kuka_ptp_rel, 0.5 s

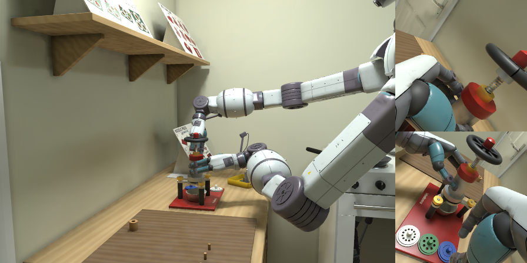R joints 91 38 -78 50 117 -80 -87, 836 -313 168, 0 0 -100, -5 100 0, 15, tips 22 33 153, 23 83 155, 9 54 93. L joints 54 4 -66 88 -39 -93 159, 768 -130 151, 91 -25 -34, -26 -97 0, 42, tips 22 -26 153, 33 -89 154, 9 -89 154. Torso joints 524. Base. Camera 282 1089 457, 37 -92 -12, -93 -37 -1

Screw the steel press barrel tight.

R: PTP_REL {A1 0.00, A2 0.04, A3 0.01, A4 0.06, A5 0.00, A6 0.01, A7 0.01}
R: GRIP(15.0)
L: PTP_REL {A1 1.23, A2 10.64, A3 -1.68, A4 8.16, A5 8.57, A6 18.82, A7 -4.01}
L: GRIP(27.7)
